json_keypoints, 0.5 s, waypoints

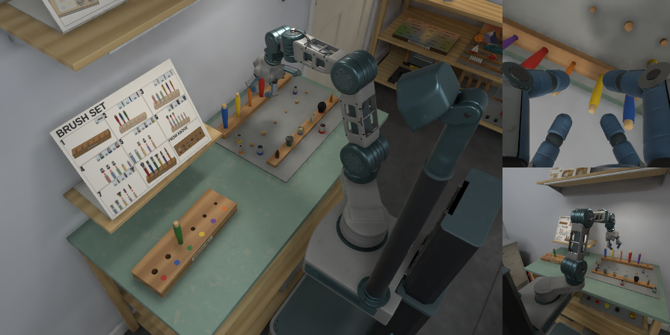R 620 -245 223, 33 -15 -93, 41 91 0, 56, tips 0 -37 157, 37 0 157, 0 37 157, -38 0 157. Base. Camera -86 751 1184, 39 -52 -76, -80 -60 0
{"arm": {"points": [579.5, -227.3, 335.0, 604.3, -279.8, 223.4, 634.9, -210.8, 223.3], "thumb": [0.0, -37.3, 157.2], "index": [37.2, 0.0, 157.4], "middle": [0.0, 37.2, 157.4], "ring": [-37.5, 0.0, 157.4]}, "base": [0.0, 0.0, 0.000]}

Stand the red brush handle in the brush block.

{"arm": {"points": [665.8, -342.5, 316.0, 681.2, -399.0, 204.6, 724.0, -336.7, 204.6], "thumb": [0.0, -36.5, 157.3], "index": [37.1, 0.0, 157.4], "middle": [0.0, 38.1, 157.4], "ring": [-37.4, 0.0, 157.5]}}
